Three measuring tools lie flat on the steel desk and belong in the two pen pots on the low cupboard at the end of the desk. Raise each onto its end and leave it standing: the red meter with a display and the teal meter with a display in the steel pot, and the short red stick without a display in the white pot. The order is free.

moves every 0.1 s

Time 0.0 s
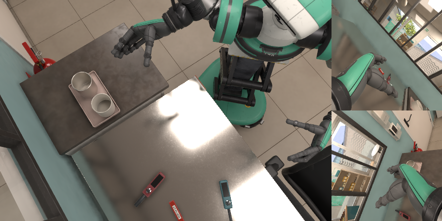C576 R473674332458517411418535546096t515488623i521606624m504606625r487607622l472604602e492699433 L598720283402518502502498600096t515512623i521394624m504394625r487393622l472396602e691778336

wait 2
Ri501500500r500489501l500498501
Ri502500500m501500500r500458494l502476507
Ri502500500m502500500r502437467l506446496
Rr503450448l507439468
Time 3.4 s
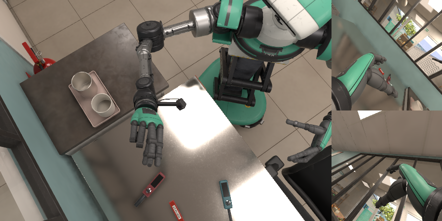C576 R486665257489510401514402488096t515488623i523606624m506606625r490540566l479539560e482727378 L598720283402518502502498600096t515512623i521394624m504394625r487393622l472396602e691778336

R486535442518510455500e523491456
R495545448521511460500e525489459
R505550456523511464500e527488463
R514550466524511469500e528484467
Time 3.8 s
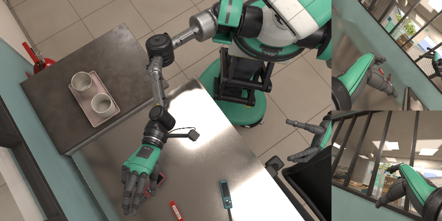C576 R483683235491543410454418465096t515488623i523606624m506606625r490540566l479539560e492723361 L598720283402518502502498600096t515512623i521394624m504394625r487393622l472396602e691778336

R521550476524510473500e527483473
R525546485524509476500e528485475
R527540493523509480500e527486479
R529535499521508483500e525486482
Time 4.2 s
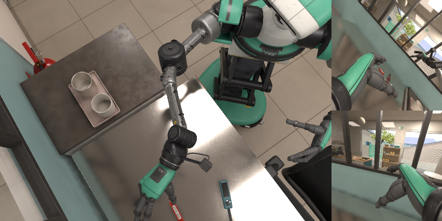C576 R492702228501569428427451453096t515488623i523606624m506606625r490540566l479539560e504717351 L598720283402518502502498600096t515512623i521394624m504394625r487393622l472396602e691778336

R528529503519507486500e523490485
R526522505517505489500e521489488 Le500499500
R523519507515504491500e519492491
R518513508512503493500e515492493
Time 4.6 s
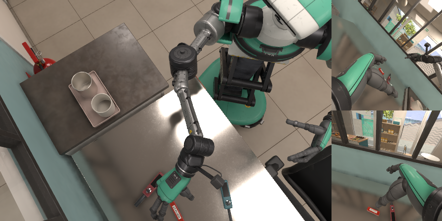C576 R505715231510585449415481451096t515488623i523606624m506606625r490540566l479539560e512713346 L598720283402518502502498600096t515512623i521394624m504394625r487393622l472396602e691778336

R514509506508502495500e510493496
R509506504506502497500e508496498
R505502502 Le500500500
hold
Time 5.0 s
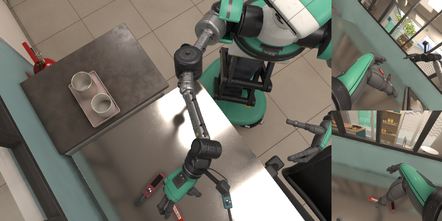C576 R509718233514589456413490453096t515488623i523606624m506606625r490540566l479539560e516711345 L598720283402518502502498600096t515512623i521394624m504394625r487393622l472396602e691777336

hold
hold
R500500501
R500503501 L500502501
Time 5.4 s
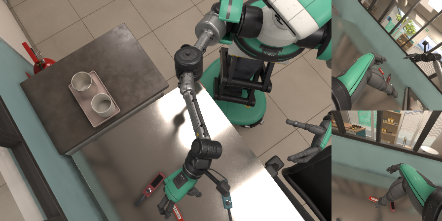C576 R510718233514589457413490452096t515488623i523606624m506606625r490540566l479539560e516711344 L598720283402518502502498600096t515512623i521394624m504394625r487393622l472396602e691778336

R500510500e499516495 L500508500e497510498
R499519498501500500500e498532490 L500517498501500500500e496520495
R499529497e497543488 L499526497e495528494
R499531496e495546489 L499528497e497530496
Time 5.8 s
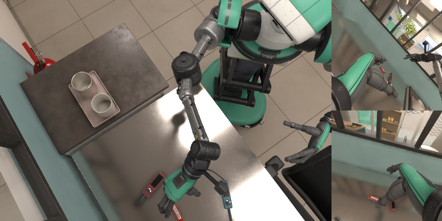C576 R509724233514589457413491452096t515488623i523606624m506606625r490540566l479539560e514723341 L598725283402518502502497600096t515512623i521394624m504394625r487393622l472396602e690785335

R499528499e495543489 L500526499e497529496
R500522501500500500500e497537490 L500522501e497527494
R501519501e498534490 L500519502e498525492
R501521501e499537489 L500521501e498526492
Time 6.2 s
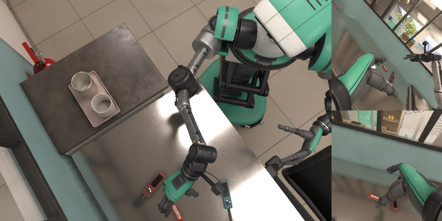C576 R509737232514589457413491452096t515488623i523606624m506606625r490540566l479539560e512740337 L598737282402518502502497600096t515512623i521394624m504394625r487393622l472396602e689797333

R500520500e500537489 L501520500e498526491
R500517501e502536488 L500518501e497524489
R501511503e504533487 L500512503e496521485
R501502504499500500500e507523489 L501503504499500500500e496513486
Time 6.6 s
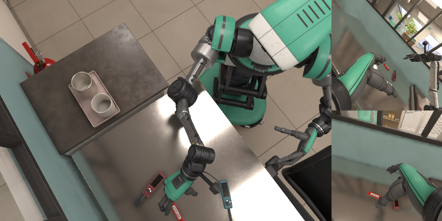C576 R509744233514589457413491452096t515488623i523606624m506606625r490540566l479539560e513755332 L598745282402518502502497600096t515512623i521394624m504394625r487393622l472396602e688808329

Re505510494
R500495502 L500497502
hold
R500502500
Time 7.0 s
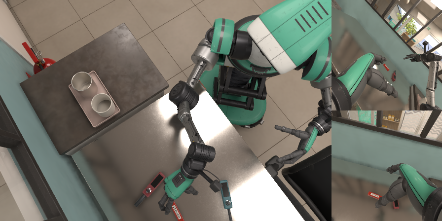C576 R509743233514589456413490452096t515488623i523606624m506606625r490540566l479539560e514757331 L598744283402518502502498600096t515512623i521394624m504394625r487393622l472396602e687808326

hold
Re497498502
R501500500e491491506
Re487486509
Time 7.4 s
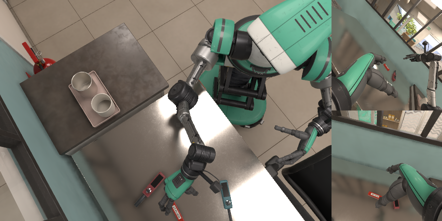C576 R510743233514589457413490452096t515488623i523606624m506606625r490540566l479539560e513756332 L598745283402518502502498600096t515512623i521394624m504394625r487393622l472396602e687808327

Re486485511
Re488484510
R500499500e490483510
Re491481511
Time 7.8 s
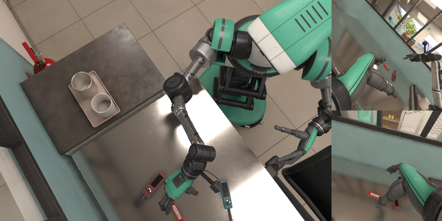C576 R510743233514589457413490452096t515488623i523606624m506606625r490540566l479539560e508749336 L598745283402518502502498600096t515512623i521394624m504394625r487393622l472396602e687809327

Re493483510
Re494482511
Re495480510
Re497485508
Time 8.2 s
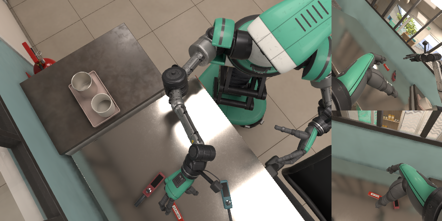C576 R510743233514589456413490452096t515488623i523606624m506606625r490540566l479539560e505741340 L598745283402518502502498600096t515512623i521394624m504394625r487393622l472396602e687808327

hold
R500498500
hold
hold
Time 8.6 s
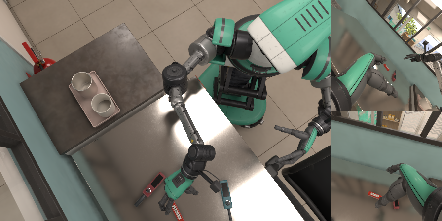C576 R509743233514589457413491452096t515488623i523606624m506606625r490540566l479539560e505739341 L598745283402518502502498600096t515512623i521394624m504394625r487393622l472396602e687808327

hold
R500509498t500505501i500491501m500494500 L506491498500498500500
R499520495501500499500t500511501i500486501m500489500 L514482494500496500500
R498531492502500499500t500511501i500486500m500488500 L522475490500493500500
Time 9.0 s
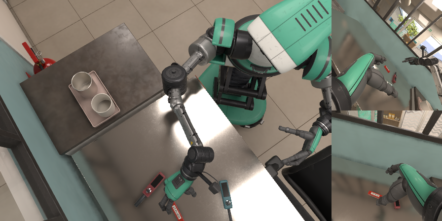C576 R509749232515589458413492452085t515496624i523594625m506598625r490540566l479539560e504741341 L602740281402518498498498600096t515512623i521394624m504394625r487393622l472396602e688806325

R498538490503500499500t500513500i501489500m500488500e499512496 L527472488500490500500
R498545487505500499500t500512500i501489500m500488500e504513492 L531475487500489500500
R498549484506500499500t500512500i500494500m500488500e509515489 L532480487500489500500
R498551484505500499500t500506500i500495500m500495500e510517487 L528488488500493500500
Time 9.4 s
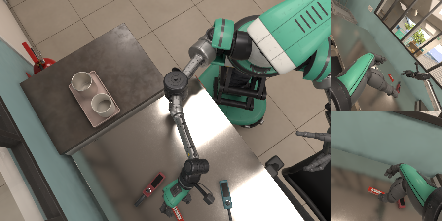C576 R508768226516592464413496452058t515510624i524582625m506583625r490540566l479539560e506747338 L615730275403518483483498598096t515512623i521394624m504394625r487393622l472396602e691799321

R498550485505500499500t500504500m500496500e511517490 L521494491499497500500
R498545490504500499500t500503500i500497500l500500499 L511498495
R499538494503500500500t500512499i499493500m500493499r500500497l500500498 L504499498500499500500
R499530498t500502500i500499500m500499500r500500499l500500499
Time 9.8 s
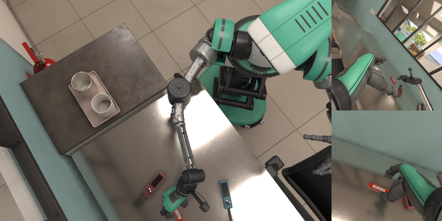C576 R508787223517594470413500451045t515518624i523577625m506578625r490540565l479539559e509754334 L619730272403518482481498598096t515512623i521394624m504394625r487393622l472396602e693798322

R500523499501500500500t500498500i500502500r500500501l500500501 L499500501
R500512500l500500501
R500504500r500500501 L500500501
hold
hold
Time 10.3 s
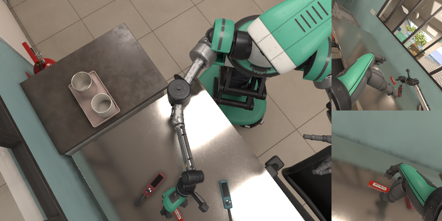C576 R508791223517594470413500451052t515513624i524580625m506580625r490540566l479539560e509757334 L619730273403518482481498598096t515512623i521394624m504394625r487393622l472396602e693798322

hold
hold
R500505500
R499511499
R499517498
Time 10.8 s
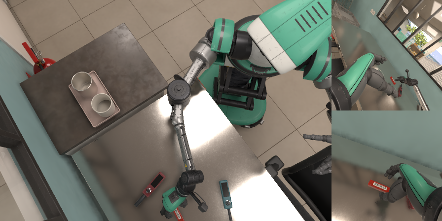C576 R507794222517594470413500451052t515513624i524580625m506580625r490540566l479539560e509758334 L619730273403518482481498598096t515512623i521394624m504394625r487393622l472396602e693798322

R499520498
R499520499
R499518499t500503500i500497500m500497500
R500514500t500509500i500492500m500492500
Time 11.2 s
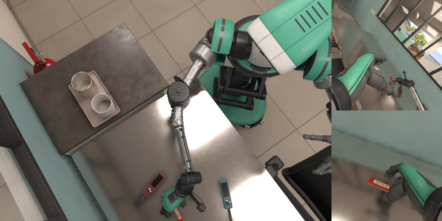C576 R507802222517594470413500451049t515515624i524579625m506579625r490540566l479539560e509761333 L619730273403518482481498598096t515512623i521394624m504394625r487393622l472396602e693798322

R501510500t500512500i500488500m500488500
R500506501t500511500i500488500m500488500
Rt500510500i500488500m500488500
Rt500508500i500495500m500495500
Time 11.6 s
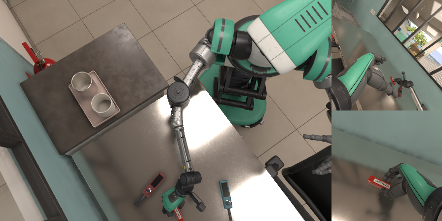C576 R507805222517594470413500451023t515527624i524565626m506565626r490540566l479539560e509763333 L619730273403518482481498598096t515512623i521394624m504394625r487393622l472396602e693798322

R500499500t500503500i500496500m500496500
Rt500499500
Rt500505498i499495499m500495498r500500499l500500499
Rt500508498i499495499m500494498r500500497l501500497
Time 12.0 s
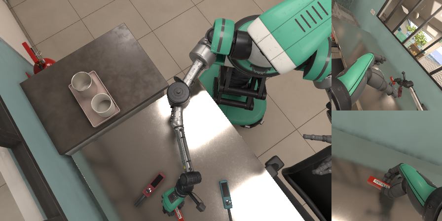C576 R507805222517594470413500451014t515532624i523560625m506561625r490540566l478539559e509763333 L619730273403518482481498598096t515512623i521394624m504394625r487393622l472396602e693798322

R501498500m500496498
R501494500m500497499r500500497l501501497
R500487500i500499500m500496499r500500497l501500497
R500480501t500502500m500497500r500500497l500500498e500488500
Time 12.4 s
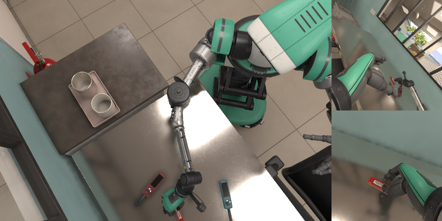C576 R507802222517594470413500451006t515537623i523557625m506558624r490540562l479539555e509762333 L619730272403518482481498598096t515512623i521394624m504394625r487393622l472396602e693798322

R500475501t500496502i501504501m500504502r500500502l500500504
R500471501500500501500r500499503l499501504
R500472501t500497501m500503501
R500482500r500500502l500500502
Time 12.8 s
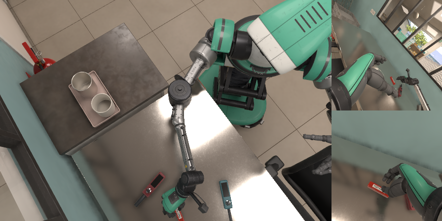C576 R507790222516594470413500451013t515533625i524561626m506561626r491539564l478540559e510756333 L619730273403518482481498598096t515512623i521394624m504394625r487393622l472396602e693798322

R500493500l500499501
hold
Rr500501501
R500501500t500498500i500502500m500502500l501500500
R501507500500501500500t500492500i500508500m500508500
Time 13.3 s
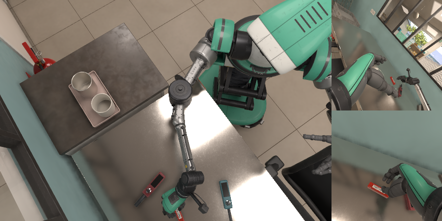C576 R507790222516594470412500452015t515532625i524562626m506562626r491540566l479539560e511756333 L619730273403518482481498598096t515512623i521394624m504394625r487393622l472396602e693798322

R502514500500503500500t500487500i500513500m500513500
R503522499500505499500t500484500i500516500m500516500
R502527499500506499500t500487500i500512500m500512500
R501528500500505500500
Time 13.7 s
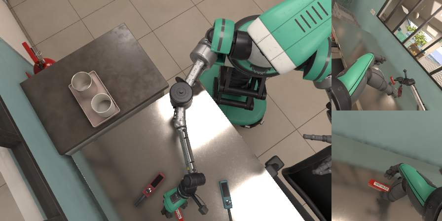C576 R508800221515594469409500458049t515515625i524579626m506579626r491540566l479539560e512760332 L619730273403518482481498598096t515512623i521394624m504394625r487393622l472396602e693798322

R500525501t500509500i500495500m500495500
R500520501t500516500i500488500m500488500
R499514500i500487500m500487500
R500507500i500488500m500488500
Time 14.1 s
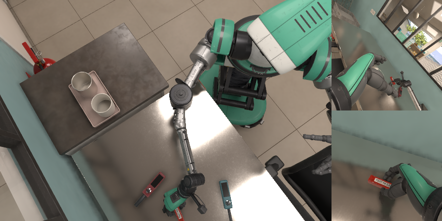C576 R508807221514594469409500459024t515529625i524567626m506567626r491540566l479539560e512764332 L619730273403518482481498598096t515512623i521394624m504394625r487393622l472396602e693798322

Rt500505499i500496499m500497499
Rt501512496i499495498m500495497r499500497l500500498
Rt502520493i499493497m500493496
Ri499491497m500492496r500500497l501500497
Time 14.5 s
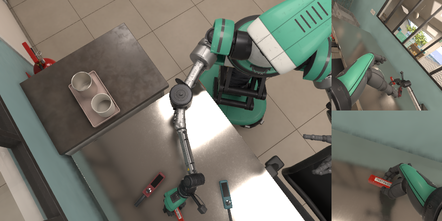C576 R508808221514594469409500459019t515532624i524565625m506566625r490540563l479539558e512764332 L619730273403518482481498598096t515512623i521394624m504394625r487393622l472396602e693798322

Rm500491496r500500497
Rm499491497l501500497
R500498500r500500497
R500493500r500500497l500500498e500494500
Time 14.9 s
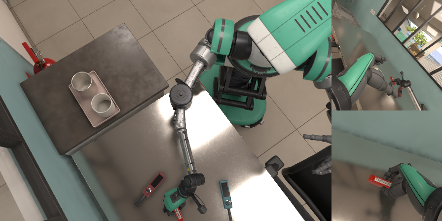C576 R508807221514594469409500459019t515531624i524565625m506565625r490540560l479539555e512764332 L619730273403518482481498598096t515512623i521394624m504394625r487393622l472396602e693798322

R500487501l500500498e499491501
R500479501r500501497l500500498
R500474501
R500471500l500501498
